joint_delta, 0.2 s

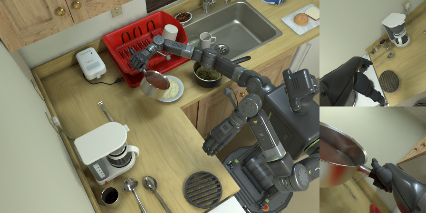R joints 38 75 -6 42 145 -65 -94, 500 -690 163, 80 13 -59, 51 38 77, 0, tips 54 99 78, 22 31 65, 5 34 68, -11 35 64, -28 39 63. L joints 124 4 -62 77 76 -115 68, 435 -41 375, 0 0 -100, -100 0 0, 96, tips 15 12 123, 21 -106 124, 4 -106 125, -13 -107 122, -28 -104 102. Torso joints 258. Camera 840 324 1485, -22 -48 -85, -86 50 -6

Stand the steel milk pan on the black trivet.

R502503495501501500520500t503500501i500504498m500502495r500501496l500500499 L500501500501500500501500
